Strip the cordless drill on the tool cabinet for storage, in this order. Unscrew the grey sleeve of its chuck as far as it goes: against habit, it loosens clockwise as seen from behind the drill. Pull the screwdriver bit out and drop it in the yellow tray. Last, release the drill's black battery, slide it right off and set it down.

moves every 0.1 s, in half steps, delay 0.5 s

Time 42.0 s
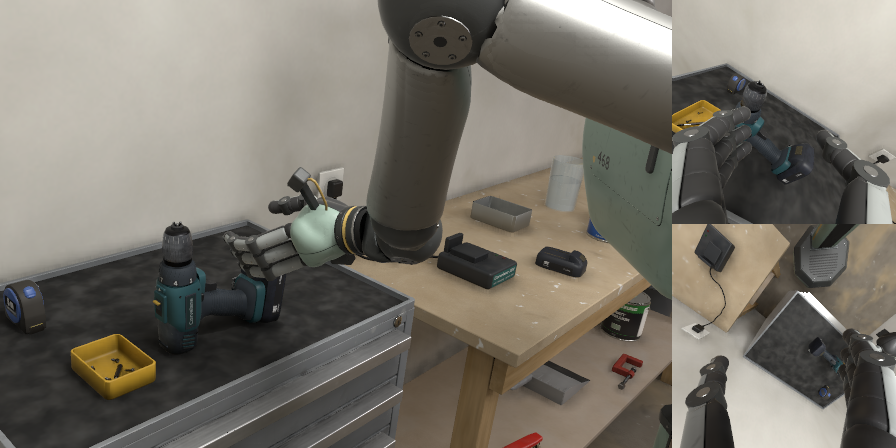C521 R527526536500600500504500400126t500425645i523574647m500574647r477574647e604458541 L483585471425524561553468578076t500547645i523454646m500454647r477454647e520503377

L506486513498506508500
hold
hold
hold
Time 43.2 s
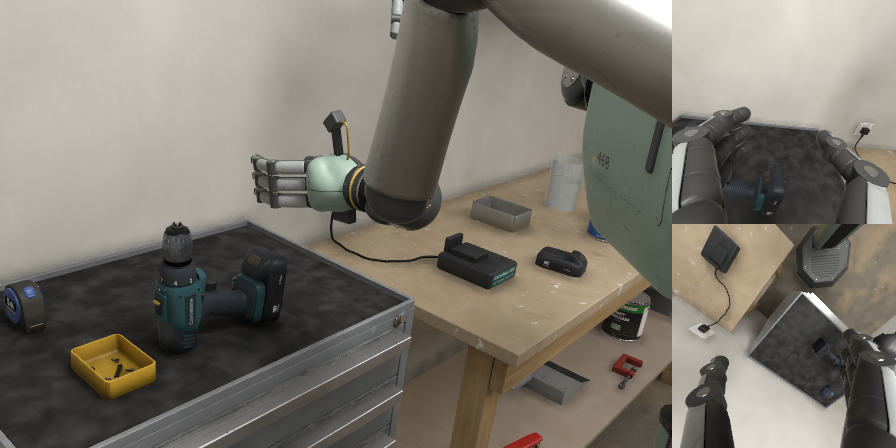C521 R528524539500600500503500400126t500425645i523574647m500574647r477574647e604458541 L487574484434514573573490568076t500547645i523454646m500454647r477454647e524496390

R503504497e496506501 L503506497e498510499
R503518497e496520501 L503518497e498522499
R503532497e496534501 L503530499e500536500
R503542499e495542503 L503542499e499544502
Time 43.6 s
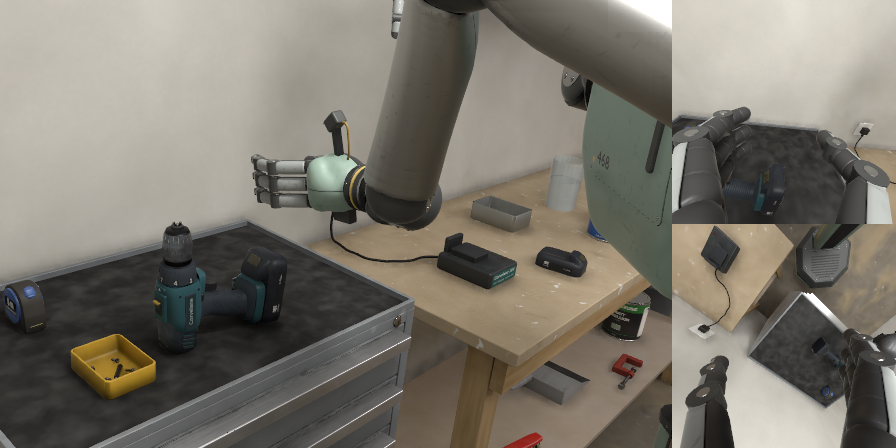C521 R528524538500600500503500400126t500425645i523574647m500574647r477574647e604458541 L488574484434514573573490568076t500547645i523454646m500454647r477454647e524496390

R503550499e495548509 L503552497e498552508
R503546497e496544505 L503546497e496550505
R503538497e496538501 L503538499e497542501
R505536497e496538501 L503536497e500540500
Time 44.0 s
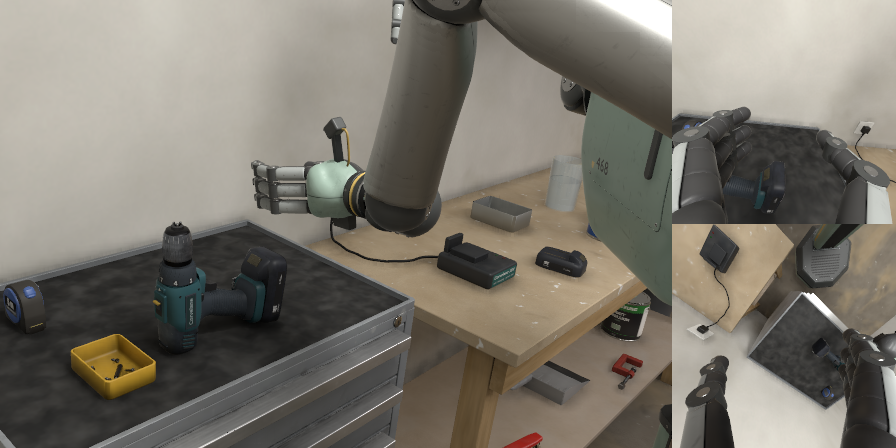C521 R528528538500600500503500400126t500425645i523574647m500574647r477574647e604462542 L488579484433513573573490568076t500547645i523454646m500454647r477454647e524500390

R506536496e496540501 L503538497e500542500
R503536497e494538498 L503536497e499542497
R503536499e495538496 L503536499e499542497
R503538499e494540498 L503538499e498542499
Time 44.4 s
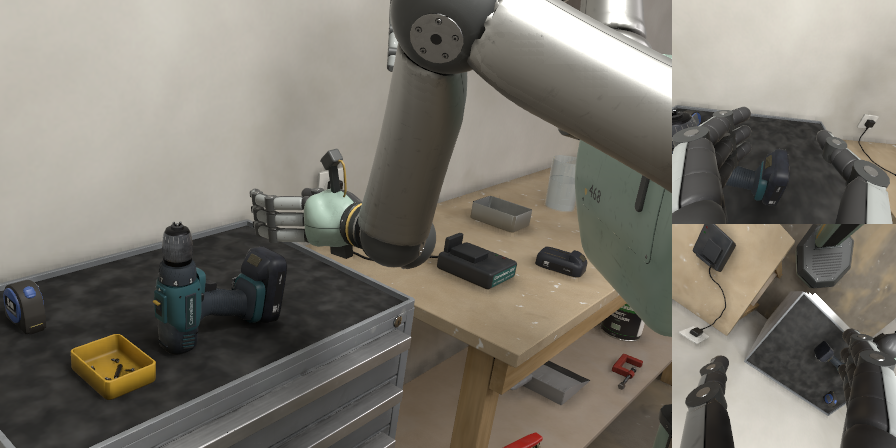C521 R528538539500600500503500400126t500425645i523574647m500574647r477574647e604472543 L488589485433513573573490568076t500547645i523454646m500454647r477454647e523510391

R503538497e496540501 L503540497e500542500
R503538497e496540501 L503538497e498542499
R503532497e496536494 L503530497e500538494
R503516497e495526488 L501516498e501524490
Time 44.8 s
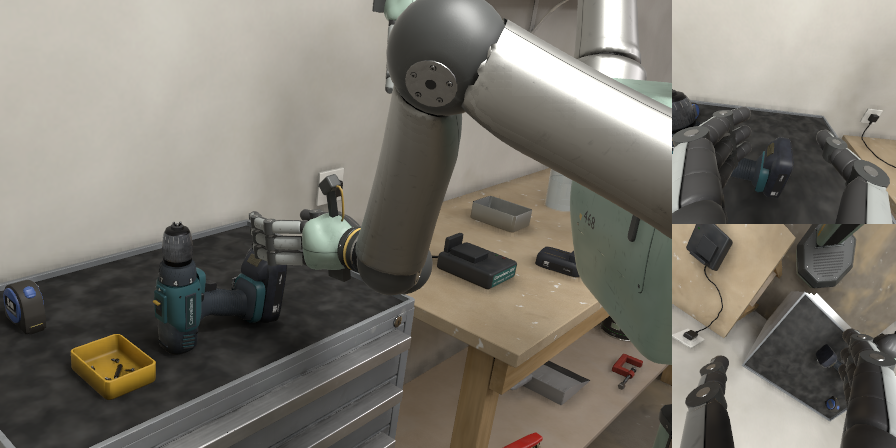C521 R528548539500600500503500400126t500425645i523574647m500574647r477574647e604481543 L488599484433513573573490568076t500547645i523454646m500454647r477454647e523519391

Le502512494
L503498497
hold
hold
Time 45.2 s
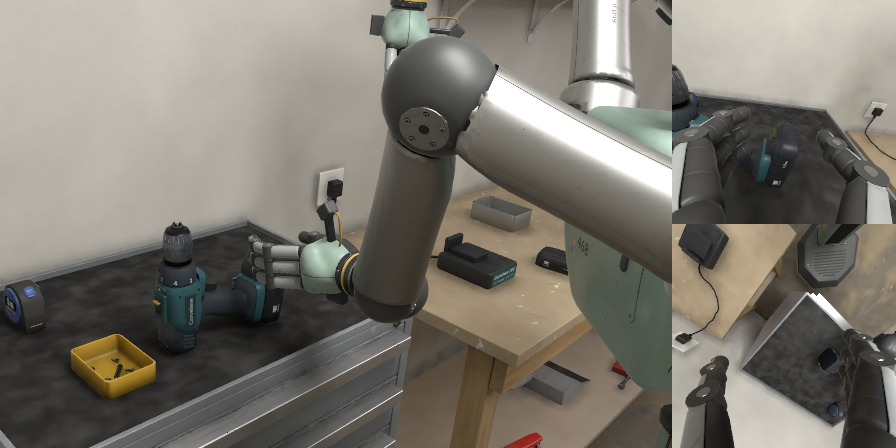C521 R528555539500600500503500400126t500425645i523574647m500574647r477574647e604489542 L488606484433513573573490568076t500547645i523454646m500454647r477454647e523527391

hold
L497506503
L491512510
L484518518e486536498
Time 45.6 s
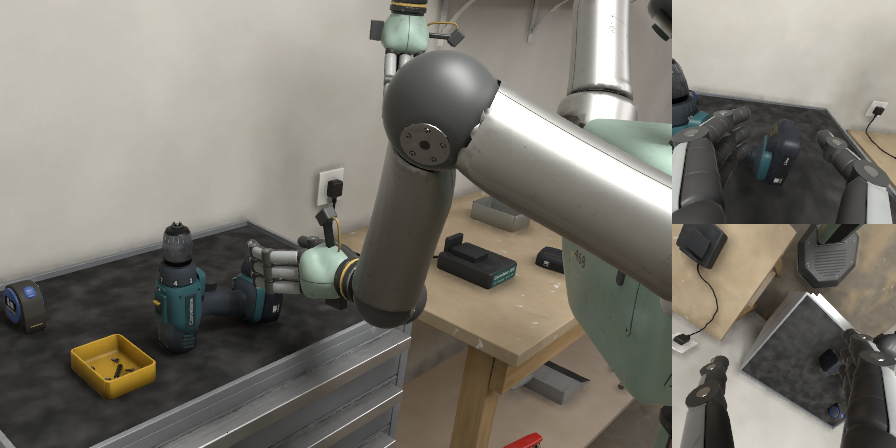C521 R528556538500600500503500400126t500425645i523574647m500574647r477574647e604491541 L488607484434513573573490568076t500547645i523454646m500454647r477454647e524528390

L480522523e479552487
L479522520e484546497
L479522520e491534510
L486518517499502502500e494526511
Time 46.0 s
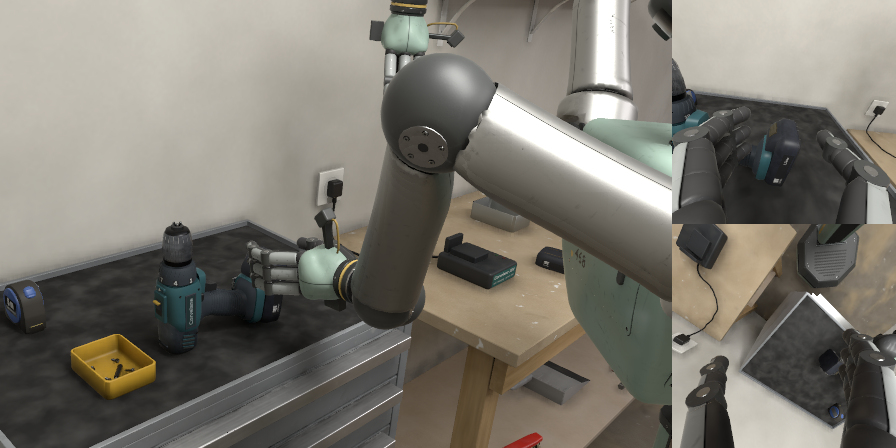C521 R528556538500600500503500400126t500425645i523574647m500574647r477574647e604491541 L486609486434513574573490568076t500547645i523454646m500454647r477454647e523530391

L492510512e496518507
L496504505e498510506
hold
hold
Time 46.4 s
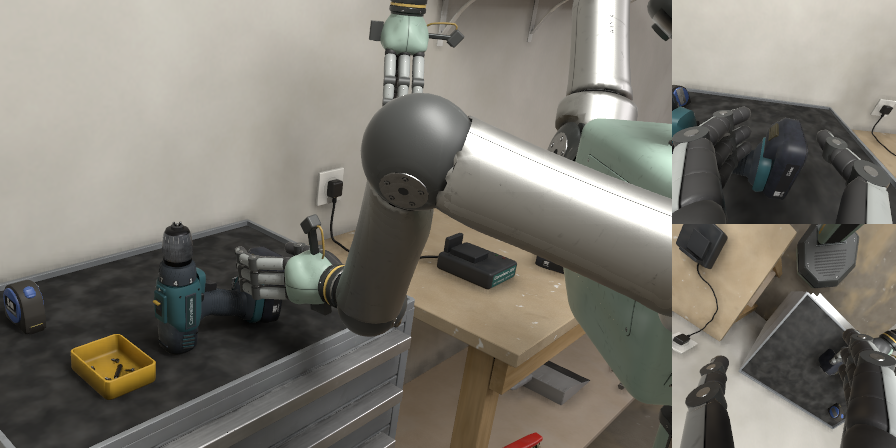C521 R528556538500600500503500400126t500425645i523574647m500574647r477574647e604491541 L481614491434513574573490568076t500547645i523454646m500454647r477454647e520539391

hold
L503504497
L503514499
L503522499
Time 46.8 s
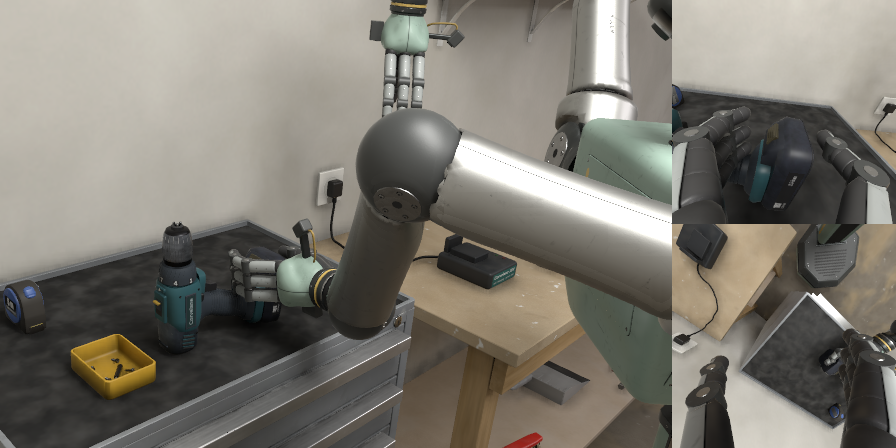C521 R528556538500600500503500400126t500425645i523574647m500574647r477574647e604491541 L480615493434513574574491567076t500547645i523454646m500454647r477454647e520542392

L503524497
R501500498 L503532497
L503538499
L503540499
L503540499r500496500
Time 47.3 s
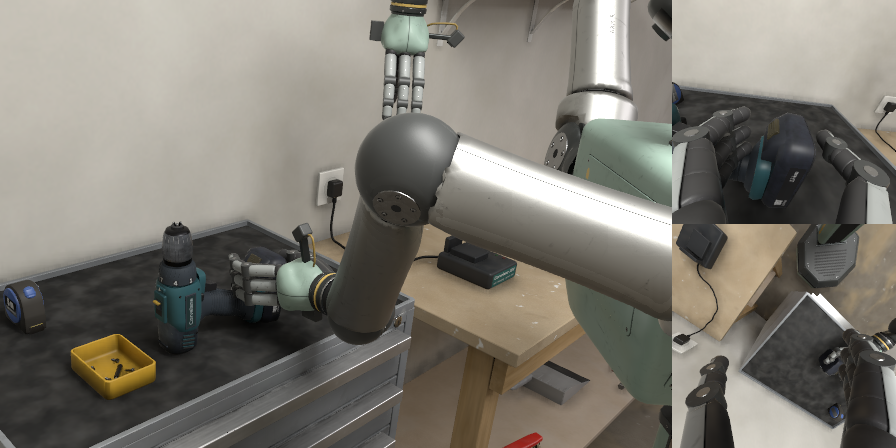C521 R529556538500600500503500400126t500425645i523574647m500574647r477574647e604491541 L480617493434512574573491567076t500547645i523454646m500454647r477455646e519543393

L503540497504502489500
L503538497r500495501
L503536497r500494501
Lr500493501
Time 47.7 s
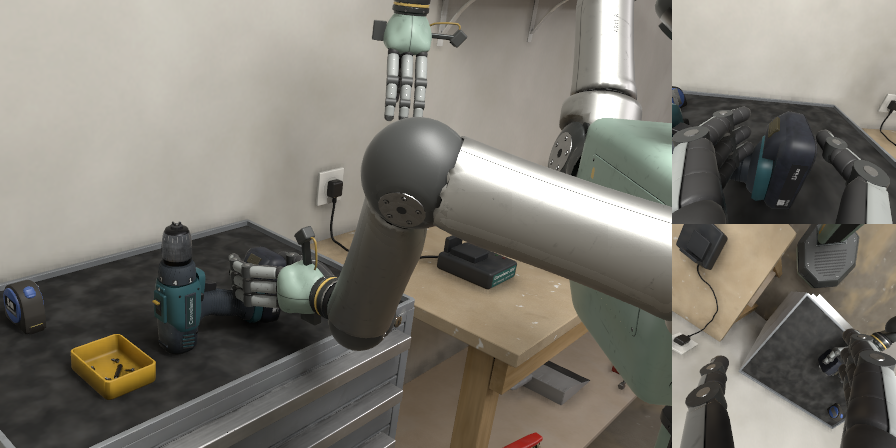C521 R529556538500600500503500400126t500425645i523574647m500574647r477574647e604491542 L480618493433511573573495568076t500547645i523454646m500454647r477457646e520544395

Lr500493501
Lr500492501
hold
Lt500497500i500504500m500503500r500502500
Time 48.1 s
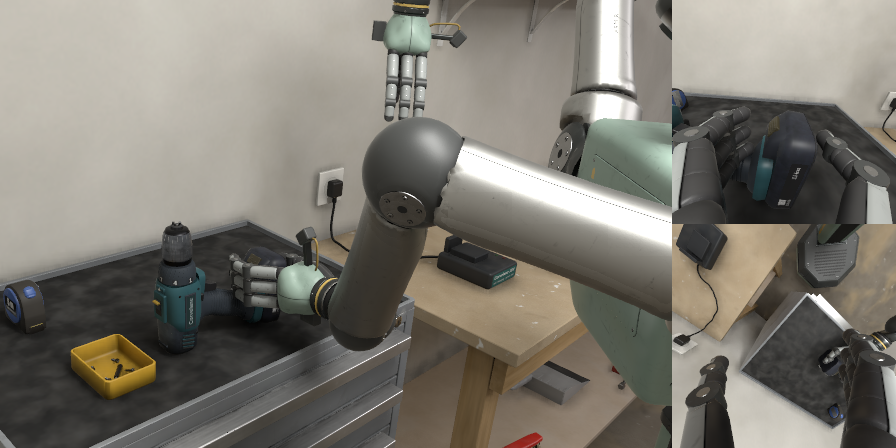C521 R529556538500600500503500400126t500425645i523574647m500574647r477574647e604491542 L480618493433511573573497568076t500547645i523454646m500454647r477457646e520544396

Lt500495500i500505500m500505500r500504500
Li500505500r500505500
L504534499t500496500i500505500m500505500r500505500
Lt500495500i500505500m500505500r500505500
Lt500495500i500505500m500505500r500505500
Lt500495500i500505500m500505500
Lt500495500i500505500m500505500
